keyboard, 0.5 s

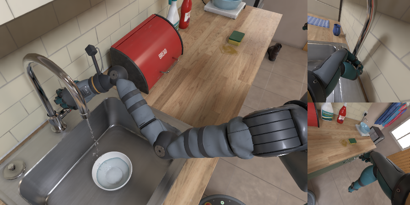R 560 390 649, -1 100 -1, -6 1 100, 96, tips 15 -12 123, 21 106 124, 4 106 125, -13 107 122, -28 104 102. L -302 536 506, -70 53 48, 57 1 82, 0, tips 13 -37 123, 21 -47 124, 5 -54 125, -13 -53 121, -28 -49 109. Camera 1582, 2 76 66, 100 -2 0

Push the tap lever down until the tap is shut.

L> a3 w1 k1 l1 thumb 1 0 1
